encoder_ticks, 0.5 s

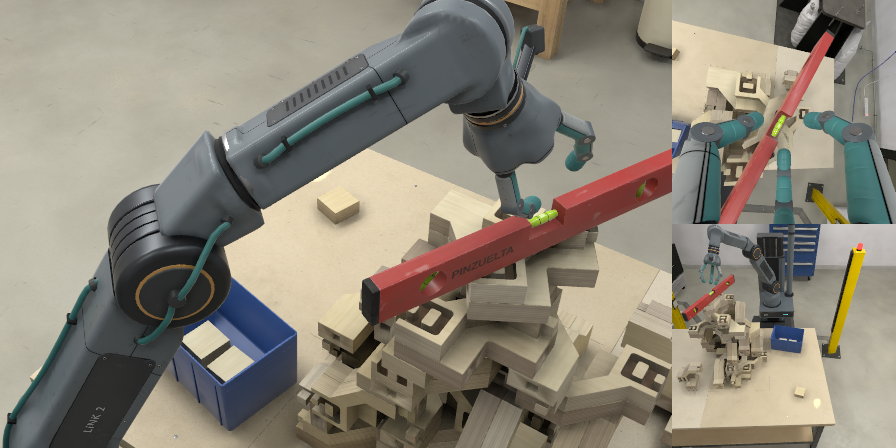R joints 40 22 39 -20 103 43, 549 -346 591, 53 -18 -83, -37 -93 -4, 52, tips 0 -35 147, 29 17 147, -29 17 147. Torso joints 246. Camera -162 -584 1189, 60 42 -68, 57 -82 -1
2504,2302,2496,1818,3216,2533,52,0,-35,147,29,17,147,-29,17,147,246

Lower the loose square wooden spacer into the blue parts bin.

2341,2364,2405,1745,3193,2581,60,0,-38,147,32,19,147,-33,19,147,245
